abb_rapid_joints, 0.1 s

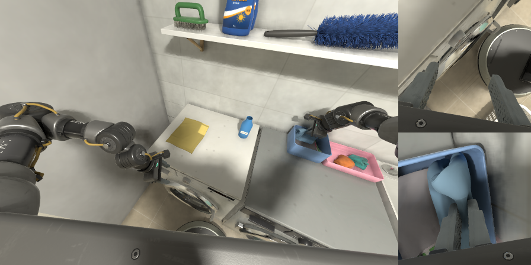R joints 85 46 -118 50 -38 3 32, 688 -592 414, 44 -15 -88, 84 -28 47, 10. L joints 78 45 -105 138 -56 -30 92, 357 174 425, 14 -35 -92, -98 -20 -7, 64. Torso joints 864. Base. Head 5 50. Camera 127 7 1006, 64 6 -77, 9 -100 0
T_ROB_R: MoveAbsJ [84.8,46.3,-118.4,49.8,-37.6,3.1,31.8], vmax, fine, tool0;
T_ROB_R: g_MoveTo 10.2;
T_ROB_L: MoveAbsJ [78.3,45.1,-105.3,137.8,-56.1,-29.9,91.7], vmax, fine, tool0;
T_ROB_L: g_MoveTo 64.1;
Set_torso [864.0];
Set_base [0.0,0.0,0.0];
Set_head [5.1,49.9];

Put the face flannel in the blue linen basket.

T_ROB_R: MoveAbsJ [83.6,44.0,-118.9,45.2,-40.5,8.1,31.1], vmax, fine, tool0;
T_ROB_R: g_MoveTo 8.5;
